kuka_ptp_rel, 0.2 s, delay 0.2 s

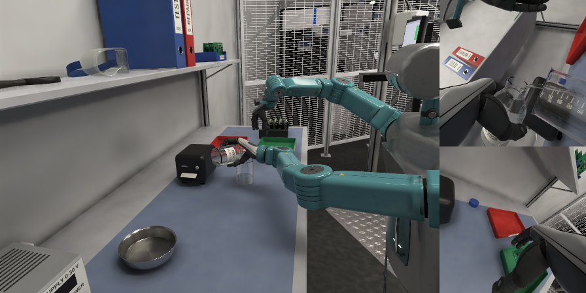R joints 136 53 -110 90 -108 94 -96, 595 -408 1035, 0 0 -100, 60 -80 0, 83, tips 15 -2 124, 21 95 125, 4 96 125. L joints 93 -17 -93 58 -14 -62 75, 690 -187 983, 85 3 -53, -49 43 -76, 47, tips 14 -16 124, 21 -76 124, 4 -81 125. Torso joints 195. Camera 407 786 1362, 29 -90 -31, -96 -28 -6

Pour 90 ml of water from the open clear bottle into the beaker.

R: GRIP(83.0)
L: GRIP(32.0)
